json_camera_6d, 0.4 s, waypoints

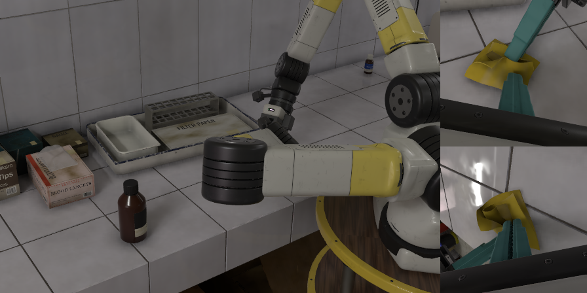R 112 40 1641, -31 95 -10, 36 21 91, 3. L 117 68 1593, -1 28 96, 100 2 1, 0. Camera 841, 2 -88 -48
{"right": {"position": [0.112, 0.040, 1.641], "rotation": [-0.880, -0.243, 0.407, 0.362, 0.210, 0.908], "gripper": 0.003}, "left": {"position": [0.117, 0.068, 1.593], "rotation": [0.021, -0.960, 0.279, 1.000, 0.023, 0.005], "gripper": 0.000}}

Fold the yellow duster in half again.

{"right": {"position": [0.116, 0.034, 1.648], "rotation": [-0.894, -0.229, 0.386, 0.334, 0.233, 0.913], "gripper": 0.006}, "left": {"position": [0.117, 0.070, 1.594], "rotation": [0.019, -0.959, 0.284, 1.000, 0.022, 0.007], "gripper": 0.000}}
